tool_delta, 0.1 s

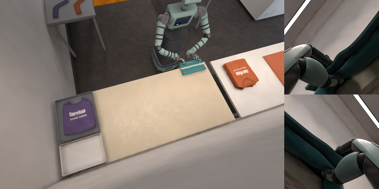R 544 1412 900, 30 13 -95, 4 -99 -12, 11, tips 13 29 103, 18 54 105, 3 53 104. L 720 1411 955, 29 13 -95, -4 99 12, 7, tips 13 -25 106, 20 -44 106, 4 -45 106. Base. Camera 1430, 2 94 34, 100 -3 0

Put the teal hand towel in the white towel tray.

R501509501504500500489t500510496i500492497m500498499 L500492501496500500493t501477492i497514494m500507496
